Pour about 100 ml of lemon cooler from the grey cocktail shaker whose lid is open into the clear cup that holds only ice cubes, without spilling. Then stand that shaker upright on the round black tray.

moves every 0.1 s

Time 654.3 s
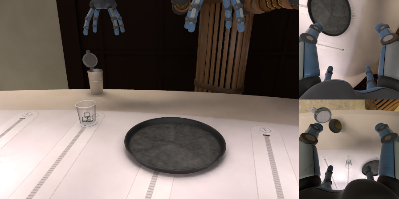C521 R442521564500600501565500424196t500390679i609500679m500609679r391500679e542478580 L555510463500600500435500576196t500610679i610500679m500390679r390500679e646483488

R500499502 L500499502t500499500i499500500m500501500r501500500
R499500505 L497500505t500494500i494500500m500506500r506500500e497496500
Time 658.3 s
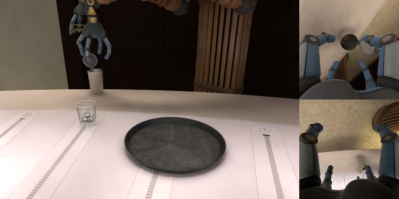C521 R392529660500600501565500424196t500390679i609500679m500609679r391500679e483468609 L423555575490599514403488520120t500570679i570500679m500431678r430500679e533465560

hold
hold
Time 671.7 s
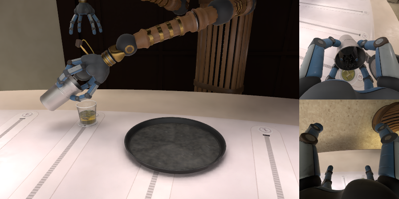C521 R393528660500600501565500424196t500390679i609500679m500609679r391500679e483468609 L420567466417555491450435557076t500549678i549500678m500453678r453500678e574498506

L502497502
hold
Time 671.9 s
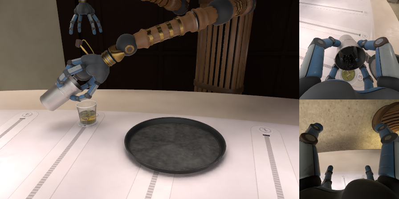C521 R393528660500600501565500424196t500390679i609500679m500609679r391500679e483468609 L420567466417555491450435557076t500549679i549500678m500453678r453500678e574498506

hold
hold
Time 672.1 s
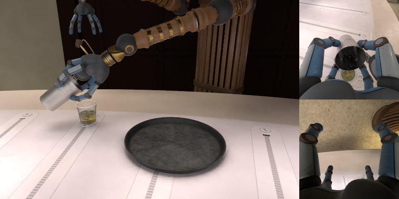C521 R393528660500600501565500424196t500390679i609500679m500609679r391500679e483468609 L420567466417555491450435557076t500549679i549500678m500453678r453500678e574498506

hold
hold
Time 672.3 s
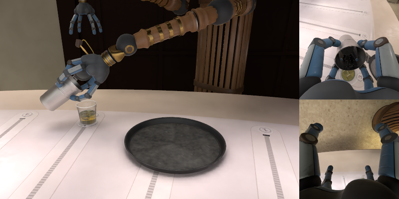C521 R393528660500600501565500424196t500390679i609500679m500609679r391500679e483468609 L420567466417555491450435557076t500549679i549500678m500453678r453500678e574498506

hold
hold
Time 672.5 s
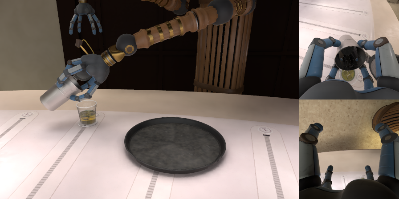C521 R393528660500600501565500424196t500390679i609500679m500609679r391500679e483468609 L420567466417555491450435557076t500549679i549500678m500453678r453500678e574498506

L503493501
L505489501501500499500
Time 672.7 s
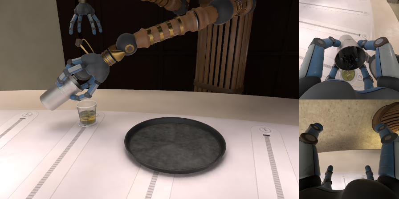C521 R393529660500600501565500424196t500390679i609500679m500609679r391500679e483468609 L420567465417555491450435557076t500549679i549500678m500453678r453500678e575498505

L509482499501500497500
L514475497501500495500
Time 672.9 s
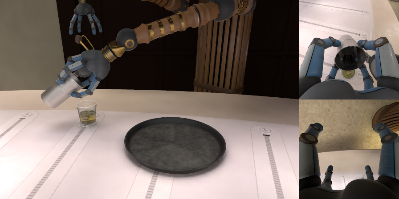C521 R393529660500600501565500424196t500390679i609500679m500609679r391500679e483468609 L422563464419558491448436556076t500549679i549500678m500453678r453500678e575495505

L523472494503500492500
L533473490504500489500
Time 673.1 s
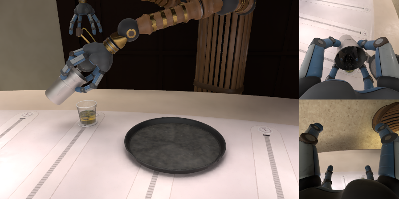C521 R393529660500600501565500424196t500390679i609500679m500609679r391500679e483468609 L426559463422562492444438555076t500549679i549500678m500453678r453500678e578488503

L542476486504500487500
L547480485505500486500t500470487m505538481r537508482e510479496
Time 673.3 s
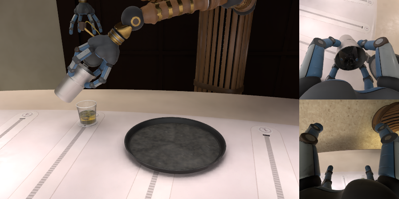C521 R393528660500600501565500424196t500390679i609500679m500609679r391500679e483468609 L438553459431572494437443553076t500549679i549500678m500453678r453500678e582482501

L550486484505500486500
L550490483505500486500
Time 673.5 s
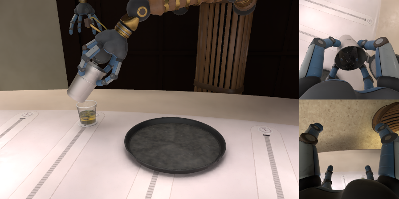C521 R393528660500600501565500424196t500390679i609500679m500609679r391500679e483468609 L449551455439579497431449551076t500549678i548500678m500453678r453501678e587476499

L551494484505500486500
L551497485505500487500e504496497
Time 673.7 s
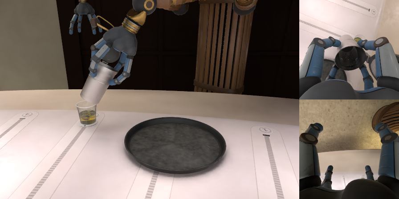C521 R393528660500600501565500424196t500390679i609500679m500609679r391500679e483468609 L460550451447585499426454549076t500549678i548500678m500453678r453501678e590474498

L551500484505500487500t500471488
L551502485505500487500
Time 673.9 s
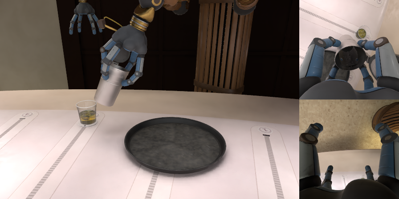C521 R393528660500600501565500424196t500390679i609500679m500609679r391500679e483468609 L472551447456590502422460548076t500549679i548501678m500453678r453501678e594471497

L551505485505500487500e498505500
L550506485504501487500
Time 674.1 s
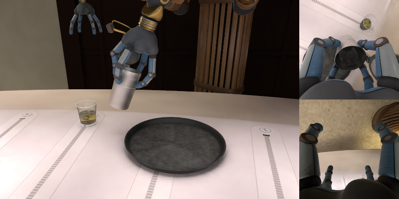C521 R393528660500600501565500424196t500390679i609500679m500609679r391500679e483468609 L483553444464593506418466546076t500549679i548501678m500453678r453501678e596471496

L550508485504500487500
L550511485504500487500
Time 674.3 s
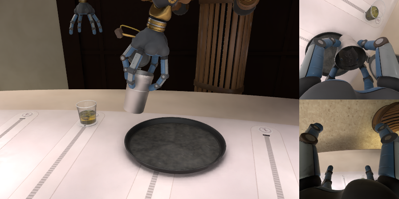C521 R393528660500600501565500424196t500390679i609500679m500609679r391500679e483468609 L494555440473596508415473546076t500549679i548501678m500453678r453501678e598471495

L549515486504500488500e489515501
L548519487504500488500
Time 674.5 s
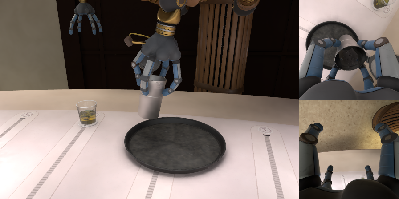C521 R393528660500600501565500424196t500390679i609500679m500609679r391500679e483469609 L502558437480597510414477545076t500549679i548501678m500453678r453501678e598473495

L545522488504500488500
L541525490504500490500
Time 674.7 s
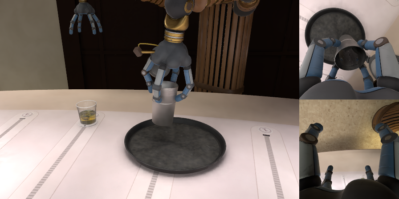C521 R393528660500600501565500424196t500390679i609500679m500609679r391500679e483469609 L514564433490598514412485544076t500549679i548501678m500453677r453501678e598477494

L533528493502500494500e491524500
L525528495500500497500
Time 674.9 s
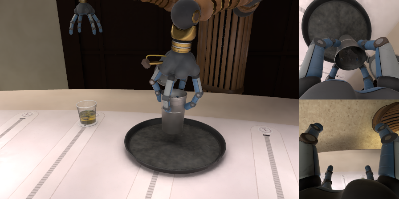C521 R393529660500600501565500424196t500390679i609500679m500609679r391500679e483469609 L521572431493599515411487544076t500549679i548501678m500453677r453501678e599480494

L515523498
L508517500
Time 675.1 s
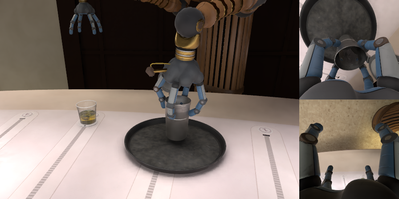C521 R393528660500600501565500424196t500390679i609500679m500609679r391500679e483469609 L524577430494599515411488544076t500549679i548501678m500453677r453501678e601483493

L503512502
L501506502
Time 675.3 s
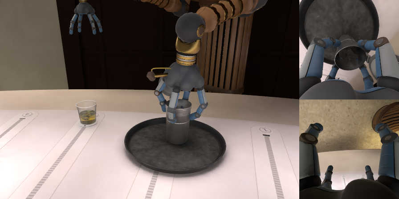C521 R393528660500600501565500424196t500390679i609500679m500609679r391500679e483469609 L524579430494599515411488544076t500549679i548501678m500453677r453501678e601485493

L500502503
hold
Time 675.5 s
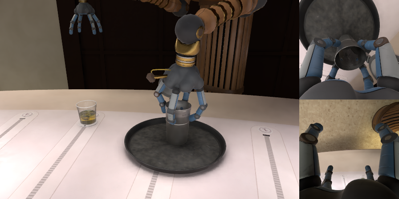C521 R393528660500600501565500424196t500390679i609500679m500609679r391500679e483469609 L524580430494599515411488544076t500549679i548501678m500453677r453501678e600486493

hold
hold
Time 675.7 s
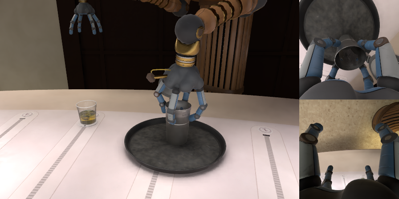C521 R393528660500600501565500424196t500390679i609500679m500609679r391500679e483469609 L524580430494599515411488544076t500549679i548501678m500453677r453501678e600486493

hold
hold
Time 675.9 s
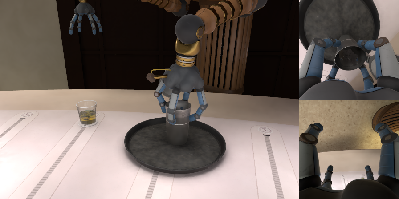C521 R393528660500600501565500424196t500390679i609500679m500609679r391500679e483469609 L524580430494599515411488544076t500549679i548501678m500453677r453501678e600486493

L500497504
L499497505
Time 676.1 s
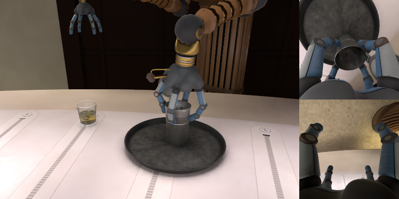C521 R393528660500600501565500424196t500390679i609500679m500609679r391500679e483469609 L524580431494599515411488544076t500549679i548501678m500453677r453501678e601486493

Li457498478m505537482
hold
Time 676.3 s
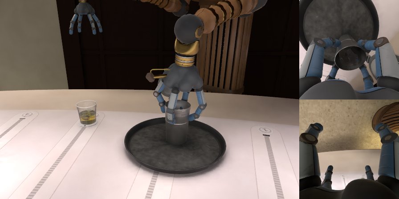C521 R393528660500600501565500424196t500390679i609500679m500609679r391500679e483469609 L523580431494599515411488544076t500549679i548501678m500453677r453501678e601485493

hold
L501499502t500483494i474499490m503522492r522504492
